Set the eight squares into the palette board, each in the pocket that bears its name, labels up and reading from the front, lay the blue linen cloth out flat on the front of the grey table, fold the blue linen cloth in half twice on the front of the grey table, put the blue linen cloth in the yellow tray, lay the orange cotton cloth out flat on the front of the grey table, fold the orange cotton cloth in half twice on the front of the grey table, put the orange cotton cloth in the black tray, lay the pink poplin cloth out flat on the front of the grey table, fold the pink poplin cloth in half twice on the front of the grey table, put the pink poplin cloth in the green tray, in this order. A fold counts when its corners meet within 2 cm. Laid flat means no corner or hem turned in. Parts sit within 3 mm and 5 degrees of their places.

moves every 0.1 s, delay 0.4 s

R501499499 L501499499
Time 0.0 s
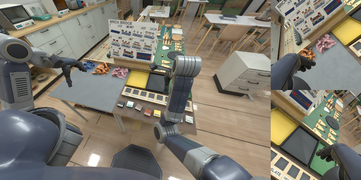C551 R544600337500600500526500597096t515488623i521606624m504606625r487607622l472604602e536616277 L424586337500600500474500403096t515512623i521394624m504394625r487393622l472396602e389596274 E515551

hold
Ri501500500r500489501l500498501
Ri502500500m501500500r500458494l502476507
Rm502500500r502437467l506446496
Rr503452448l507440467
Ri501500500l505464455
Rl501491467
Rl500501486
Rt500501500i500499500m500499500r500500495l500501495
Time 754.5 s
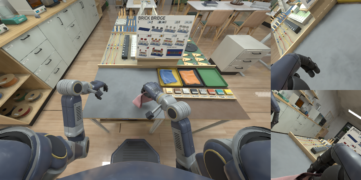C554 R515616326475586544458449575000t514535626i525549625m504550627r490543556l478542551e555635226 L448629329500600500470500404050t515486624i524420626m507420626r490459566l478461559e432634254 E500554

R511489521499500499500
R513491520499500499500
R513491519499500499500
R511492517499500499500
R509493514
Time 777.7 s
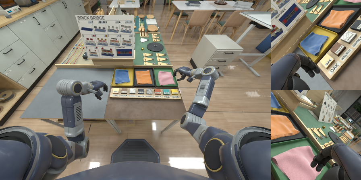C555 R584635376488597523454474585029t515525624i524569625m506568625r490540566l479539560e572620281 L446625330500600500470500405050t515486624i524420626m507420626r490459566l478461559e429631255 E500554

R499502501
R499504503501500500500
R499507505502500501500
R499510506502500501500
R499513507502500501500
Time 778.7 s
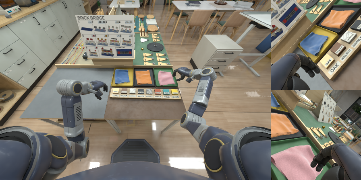C555 R584639379486596525454472584029t515525624i524569625m506568625r490540566l479539560e572619281 L446625330500600500470500405050t515486624i524420626m507420626r490459566l478461559e429631255 E500554

R499515506
R499516503
R500515501
R501514499
R501511498
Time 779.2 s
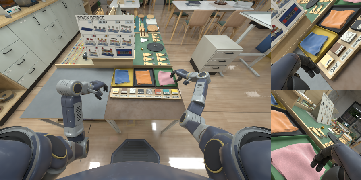C555 R584648384484594529455466583029t515525624i524569625m506568625r490540566l479539560e571619282 L446625330500600500470500405050t515486624i524420626m507420626r490459566l478461559e429631255 E500554

R501508498
R500504499
hold
hold
Rt500497501
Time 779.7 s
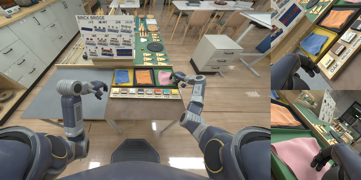C555 R584655385484594530455466582028t515526624i524569625m506568625r490540566l479539560e571619282 L446625330500600500470500405050t515486624i524420626m507420626r490459566l478461559e429631255 E500554

hold
Rt500496501
hold
Rt500495501
R499502499
R499499499t500494501
R499495499
R499488499t500495501
R500482499
R500479497t500502500
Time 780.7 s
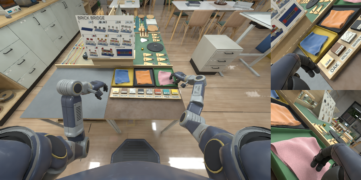C555 R584655385484594530455466583027t515527624i524569625m506568625r490540566l479539560e571619283 L446625330500600500470500405050t515486624i524420626m507420626r490459566l478461559e429631255 E500554

R500479494t500504499
R500480491498500499500
R500481489497500498500
R501481488497500498500
R501481487497500498500
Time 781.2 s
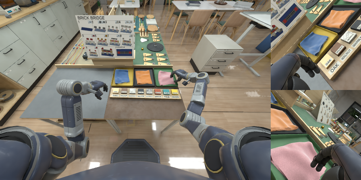C555 R584647385484594530455466583031t515523625i524569625m506568625r490540566l479539560e571619283 L446625330500600500470500405050t515486624i524420626m507420626r490459566l478461559e429631255 E500554

R500483489497500499500
R500487490497500499500
R500490492497500499500
R500492494
R500495497
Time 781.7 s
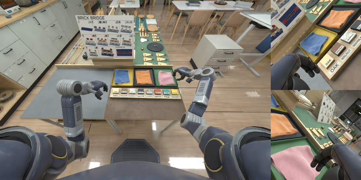C555 R584637379487596525454472584028t515525624i524569625m506568625r490540566l479539560e572620281 L446625330500600500470500405050t515486624i524420626m507420626r490459566l478461559e429631255 E500554

hold
hold
hold
R497496492499501499500t500490500i500509500m500510500
R493493484498502499500t500482500i500518500m500518500
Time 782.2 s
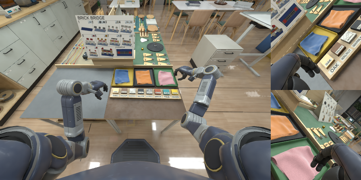C555 R585633376488597522454475585028t515525624i524569625m506568625r490540566l479539560e572619281 L446625330500600500470500405050t515486624i524420626m507420626r490459566l478461559e429631255 E500554

R491490476498503499500t500476500i500523500m500524500
R490487470497503499500
R488486465496504499500m500508500
R487487462495504498500
R485486461495504498500
R484485461495505498500
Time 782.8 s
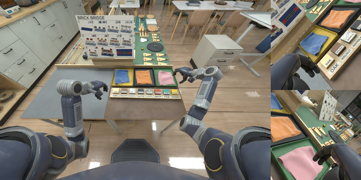C555 R582630368490598520456478587071t515505624i524590625m507590625r490540566l479539560e571622278 L446625330500600500470500405050t515486624i524420626m507420626r490459566l478461559e429631255 E500554

R483485462495505498500
R483486462495504498500
R485486464495504499500
R487487468495504499500
R490490475496503499500
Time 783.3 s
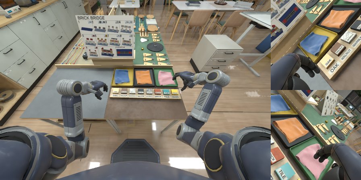C555 R574623347495599513464486592080t515499624i524594625m507594625r490540566l479539560e566627269 L446625330500600500470500405050t515486624i524420626m507420626r490459566l478461559e429631255 E500554

R492494482
R495497490498501500500
hold
R500499499
hold
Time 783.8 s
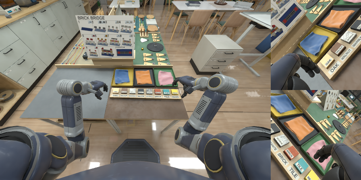C555 R567616331499600506470494595080t515499624i524594625m507594625r490540566l479539560e563629265 L446625330500600500470500405050t515486624i524420626m507420626r490459566l478461559e429631255 E500554

hold
hold
hold
hold
hold
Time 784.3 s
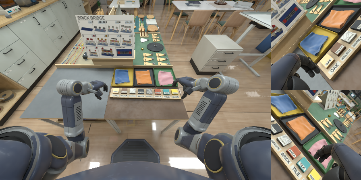C555 R566616329499600505471495596080t515499624i524594625m507594625r490540566l479539560e563630264 L446625330500600500470500405050t515486624i524420626m507420626r490459566l478461559e429631255 E500554

hold
hold
hold
hold
hold
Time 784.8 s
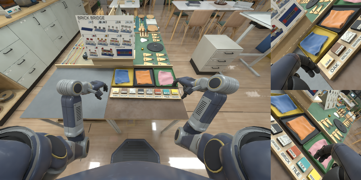C555 R566616329499600505471495596080t515499624i524594625m507594625r490540566l479539560e563630264 L446625330500600500470500405050t515486624i524420626m507420626r490459566l478461559e429631255 E500554

done
